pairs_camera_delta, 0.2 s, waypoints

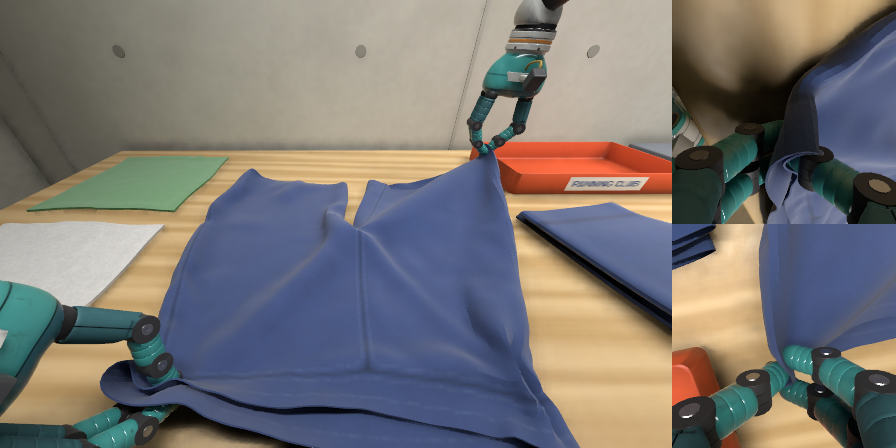R 287 -148 481, -6 82 57, -99 -13 8, 0, tips 0 -5 145, 12 6 146, -12 4 146. L -145 133 202, 35 55 76, 18 -84 52, 0, tips 0 7 146, 12 -3 147, -12 -5 147. Base. Head -21 35. Camera 259, 0 -82 -57

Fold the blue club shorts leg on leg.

R: position x=+0 y=-8 z=-7 rotation rx=+0.0 ry=-0.4 rz=-0.4 thumb thumb_x=+0 thumb_y=+30 thumb_z=-20 index index_x=+0 index_y=-25 index_z=-14 middle middle_x=+0 middle_y=-22 middle_z=-13 | L: position x=-1 y=+0 z=+0 thumb thumb_x=+0 thumb_y=-32 thumb_z=-22 index index_x=+0 index_y=+26 index_z=-16 middle middle_x=+0 middle_y=+25 middle_z=-15 | base forward=+0 left=+0 turn_left=+0.0
